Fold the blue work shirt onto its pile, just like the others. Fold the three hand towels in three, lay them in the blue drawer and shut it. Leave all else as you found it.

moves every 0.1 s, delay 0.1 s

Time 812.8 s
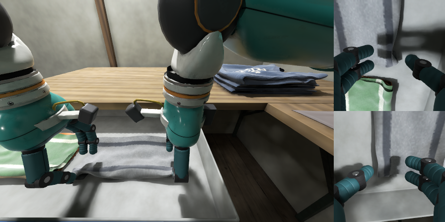C530 R504551288496599510500490600042t500470646i512529646m488529647e581497289 L454550286504599510500510400042t500530646i512471647m488471647e379481270 E500530

R500488502501500500500e499498492 L500487502501500500500e500493495
R500478502502501500500e499494484 L500478503502500500500e501486489
R500472502e499487481 L501472502e501480487
R500473500501500500500e499486481 L500473500501500500500e502479487
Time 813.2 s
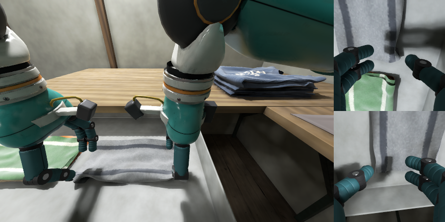C530 R504549288496599512500488599042t500470646i512529646m488529647e581500286 L454549287504599512500512401042t500530646i512471647m488471647e379482268 E500530

R500478500e498486480 L500478500e502479487
R500484499499500500500e498487478 L500484499499500500500e504481486
R500493497498500500500e498491475 L500492497498500500500e505486485
R500502496498500500500e498502480 L500501496497500500500e504495489
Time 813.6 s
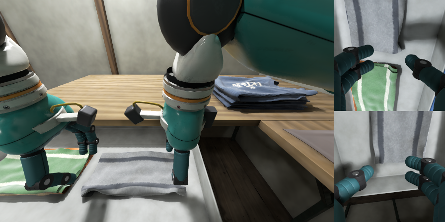C530 R504552287496599512500488599042t500470646i512529646m488529647e580506276 L454552286504599512500512401042t500530646i512471647m488471647e380486261 E500530

R500505497498500500500e499507490 L500505497
hold
hold
hold
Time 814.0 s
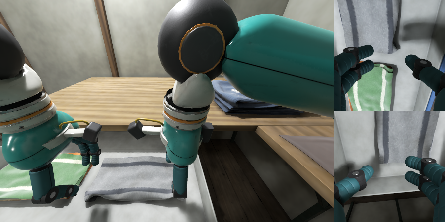C530 R504558286496600509500491600042t500470646i512529646m488529647e579512270 L454557284504600509500509400042t500530646i512471647m488471647e381489258 E500530

hold
B499502500
B498505500
B497508500
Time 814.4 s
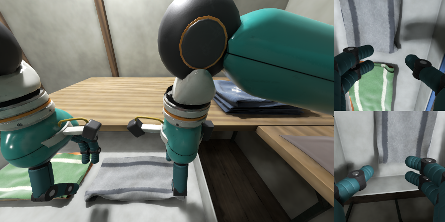C530 R504557286496599510500490600042t500470646i512529646m488529647e579512271 L454557285504599509500509400042t500530646i512471647m488471647e381489258 E500530

B496511500
B495513500
B494516500
B492519500
